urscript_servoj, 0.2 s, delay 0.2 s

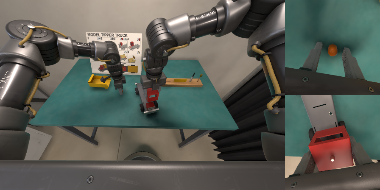R joints 117 6 -109 109 -66 21 -3, 450 -49 131, -1 -1 -100, 26 -96 1, 59. L joints 102 15 -119 87 -65 13 82, 567 153 20, 0 0 -100, 98 18 0, 40. Torso joints 703. Base. Head 0 52. Camera 125 0 532, 62 0 -79, 0 -100 0
servoj([2.0392, 0.1097, -1.9083, 1.9098, -1.1587, 0.3596, -0.0455]) # right
rq_move(118) # right
servoj([1.7852, 0.2640, -2.0754, 1.5259, -1.1293, 0.2300, 1.4362]) # left
rq_move(161) # left
set_torso([0.703])
set_base([0.000, 0.000, 0.0000])
set_head([0.0023, 0.9058])

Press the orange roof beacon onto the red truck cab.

servoj([2.0317, 0.0719, -1.9046, 1.8643, -1.1595, 0.3657, -0.0475]) # right
rq_move(141) # right
servoj([1.7938, 0.2567, -2.1033, 1.5268, -1.1019, 0.2390, 1.4447]) # left
set_base([0.000, 0.000, 0.0001])
